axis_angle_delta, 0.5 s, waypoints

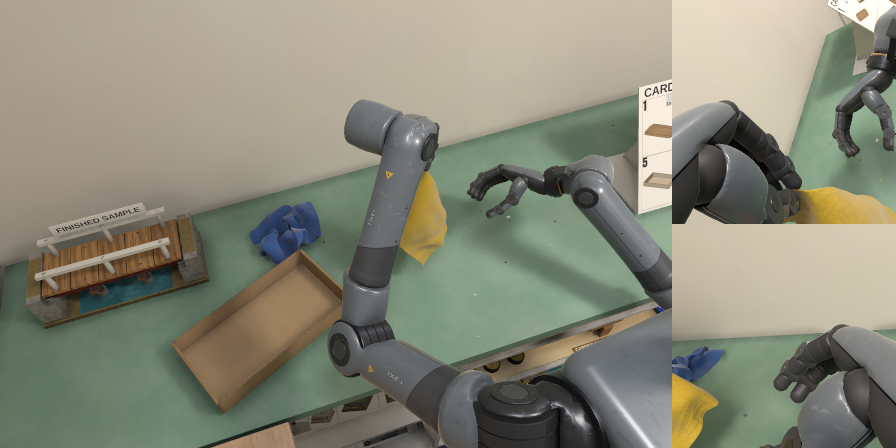R 571 -78 128, 0 82 -57, 100 0 0, 50, tips 17 13 124, 27 80 125, 6 80 125, -16 80 121. L 575 86 313, 8 -13 -99, -51 85 -15, 0, tips 16 -40 122, 24 -55 125, 6 -54 124, -13 -48 121. Camera -50 464 1027, 60 -19 -77, -38 -92 -7

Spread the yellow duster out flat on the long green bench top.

right position: 0.0 0.0 0.0; gripper: 4.9; thumb: 0.0 0.0 0.0; index: 0.0 0.0 0.0; middle: 0.0 0.0 0.0; ring: 0.0 0.0 0.0
left position: 0.0 0.0 0.0; rotation: 0.04 0.04 -1.00 1.2; thumb: 0.3 -1.2 -0.4; index: -0.1 1.0 -0.4; middle: 0.0 0.3 -0.1; ring: 0.0 0.0 0.0
